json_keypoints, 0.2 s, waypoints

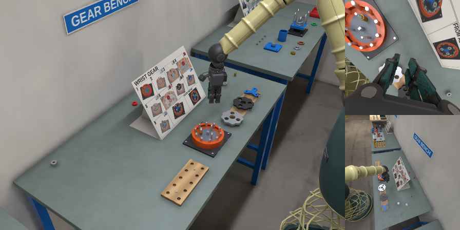R 662 -296 127, 0 1 -100, 32 -95 -1, 24. Base. Camera 569 972 1019, 18 -76 -62, -98 -22 -1
{"arm": {"points": [661.7, -297.9, 246.9, 654.9, -275.4, 127.1, 669.0, -317.5, 126.7]}, "base": [0.0, 0.0, 0.000]}

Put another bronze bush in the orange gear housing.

{"arm": {"points": [653.8, -344.2, 244.6, 648.1, -322.4, 124.7, 658.5, -365.6, 124.5]}, "base": [-0.1, 0.0, -0.001]}
